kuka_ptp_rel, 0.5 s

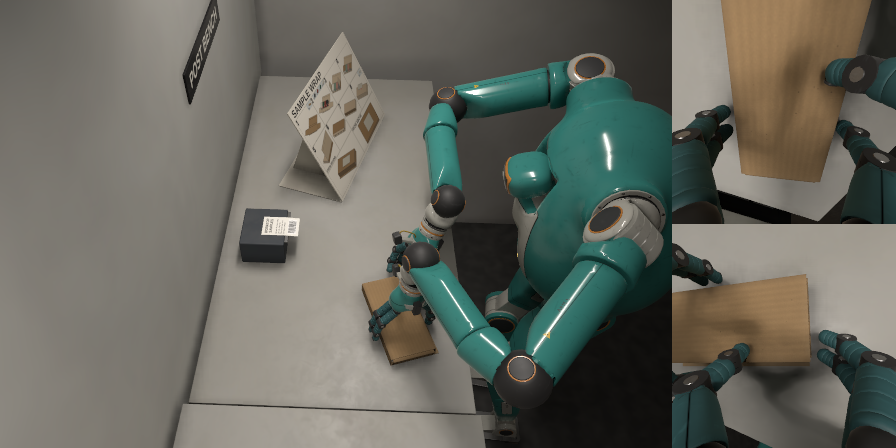R joints 83 14 -80 97 -128 71 -10, 392 163 43, 32 30 -90, 43 -89 -15, 76, tips 0 -48 146, 12 46 147, -12 46 147. L joints 47 68 -50 120 -112 87 -95, 380 275 25, 6 3 -100, -89 -44 -7, 116, tips 0 67 145, 12 -66 147, -12 -66 146. Torso joints 485. Base. Camera 421 989 1141, 11 -66 -74, -99 -17 1

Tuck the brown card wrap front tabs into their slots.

R: PTP_REL {A1 -0.06, A2 -0.43, A3 -0.16, A4 -0.11, A5 -0.27, A6 0.11, A7 0.34}
R: GRIP(76.2)
R: SET_middle({middle_x 0.0, middle_y 1.1, middle_z -0.4})
L: PTP_REL {A1 -8.65, A2 9.79, A3 5.12, A4 3.40, A5 3.36, A6 -12.30, A7 -5.85}
L: GRIP(120.8)
L: SET_thumb({thumb_x 0.0, thumb_y 3.0, thumb_z 0.1})
L: SET_index({index_x 0.0, index_y -2.6, index_z 0.1})
L: SET_middle({middle_x 0.0, middle_y -2.0, middle_z -0.4})
